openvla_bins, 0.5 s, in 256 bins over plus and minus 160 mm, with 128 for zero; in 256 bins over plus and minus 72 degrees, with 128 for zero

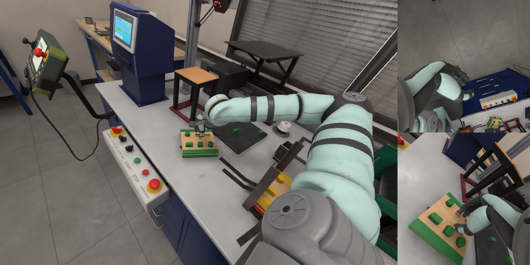R 2 3 627, -16 74 65, -20 -67 72, 25, tips 12 21 104, 20 58 105, 5 58 105. L -559 128 -151, 24 -23 94, 26 -92 -29, 21, tips 13 -23 104, 21 -56 105, 6 -56 105. Base. Head -43 32. Camera 499, 15 -74 -65

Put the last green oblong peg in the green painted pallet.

216 100 180 130 114 115 80 128 128 128 128 128 128 128 128 128 128 128 128 128 128 128 65 128 128 128 128 128 128 128 128 128 128 128 128 128 128
